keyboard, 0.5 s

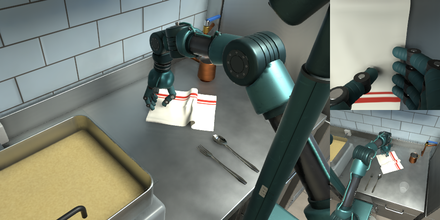R 5 676 869, -4 100 0, -99 -4 16, 21, tips 0 -20 144, 35 18 146, 12 19 147, -12 18 147, -35 19 146. Camera 697, 2 64 77, 100 -4 0

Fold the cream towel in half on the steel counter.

> a28 w4
